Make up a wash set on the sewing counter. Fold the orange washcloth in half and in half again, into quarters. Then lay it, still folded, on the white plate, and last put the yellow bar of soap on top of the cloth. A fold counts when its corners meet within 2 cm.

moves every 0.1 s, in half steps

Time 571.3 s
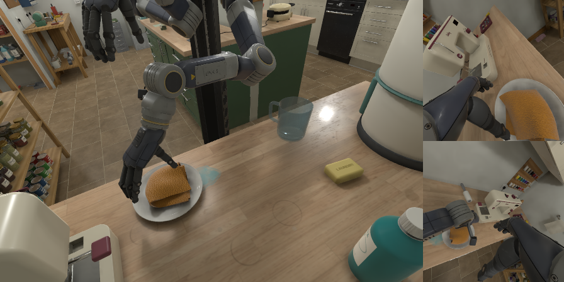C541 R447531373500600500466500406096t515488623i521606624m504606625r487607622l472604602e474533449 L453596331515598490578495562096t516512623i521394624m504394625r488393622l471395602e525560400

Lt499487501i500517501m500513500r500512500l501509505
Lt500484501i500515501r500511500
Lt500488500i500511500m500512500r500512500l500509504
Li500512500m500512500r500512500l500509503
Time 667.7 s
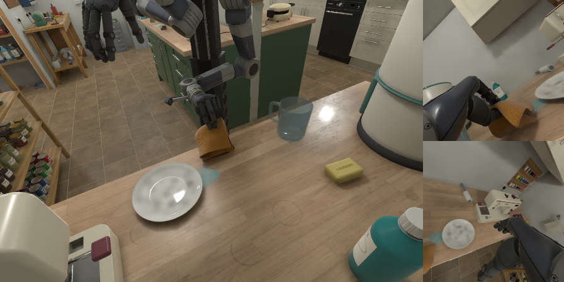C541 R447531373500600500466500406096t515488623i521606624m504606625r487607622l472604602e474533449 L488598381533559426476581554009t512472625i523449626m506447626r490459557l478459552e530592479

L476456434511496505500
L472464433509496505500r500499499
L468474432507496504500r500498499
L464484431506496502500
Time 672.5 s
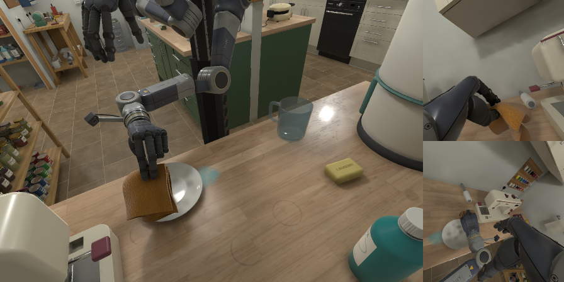C541 R447531373500600500466500406096t515488623i521606624m504606625r487607622l472604602e474533449 L455583322518563425448571547008t510472625i523450626m506447626r490457556l478458551e494578423

L495528511493500508500
L502532520
L506528523498500499500
L507526525501500496500
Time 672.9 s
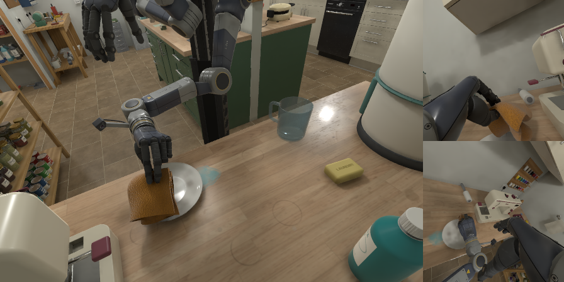C541 R447531373500600500466500406096t515488623i521606624m504606625r487607622l472604602e474533449 L455590326517562423447571546008t510472625i523450626m506447626r490457556l478458551e495580425

L507526525502500492500
L508524528505500491500
L508520528505498491500
L507518525504498493500
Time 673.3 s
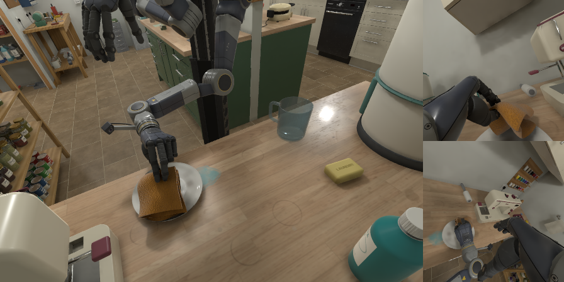C541 R447531373500600500466500406096t515488623i521606624m504606625r487607622l472604602e474533449 L457595331521563425451573548008t510472625i523450626m506447626r490457556l478458551e497583429

L506516523504500493500
L504508516
hold
hold
L499500502
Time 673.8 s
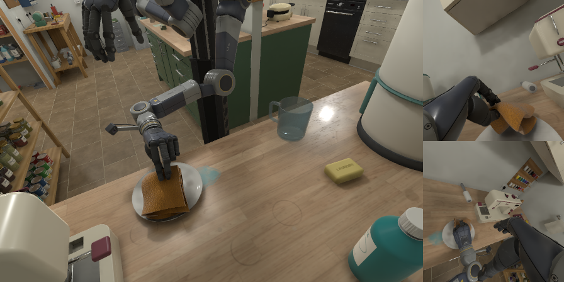C541 R447531373500600500466500406096t515488623i521606624m504606625r487607622l472604602e474533449 L458597333522564426453573549008t510472625i523450626m506447626r490457556l478458551e498584430

hold
L495508511504500495500
L488518517507500490500
L485522523508500486500
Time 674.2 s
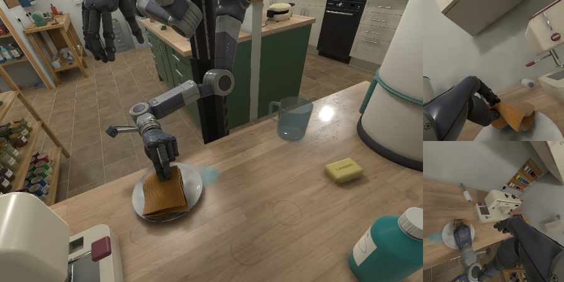C541 R447531373500600500466500406096t515488623i521606624m504606625r487607622l472604602e474533449 L457600335526565429456574552008t510472625i523450626m506447626r490457556l478458551e497584431

L487522523508500486500
L489524522510500488500
L489526522511502491500
L491524522511502493500
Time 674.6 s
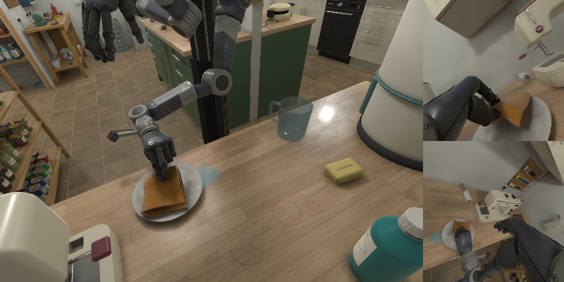C541 R447531373500600500466500406096t515488623i521606624m504606625r487607622l472604602e474533449 L455606340531568433463573557008t511473625i523450626m506448626r490457556l478458551e496584432

L493524523511500493500
L494522519510500495500
L495518515507500496500
L497512511505500497500
